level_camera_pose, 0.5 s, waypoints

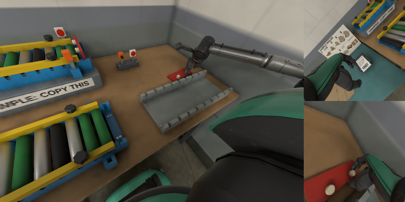R 249 370 553, 2 100 4, 32 -4 95, 30, tips 15 23 124, 24 69 125, 6 68 125, -10 40 62, -22 40 56. L -582 182 -206, 0 100 1, 35 1 -94, 46, tips 15 -16 124, 24 -78 126, 7 -77 125, -10 -40 66, -22 -39 59. Base. Head -32 42. Camera 1245, 7 77 64, 100 -9 0
R562592388502600504532496595030t500500500i500500500m500500500r500500500l500500500 L355546198500600501535501406046t500500500i500500500m500500500r500500500l500500500 B500500500 E500500

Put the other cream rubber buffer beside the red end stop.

R562590388502600504532496595028t500502500r500500504l500500503 Lt500499500l500500499
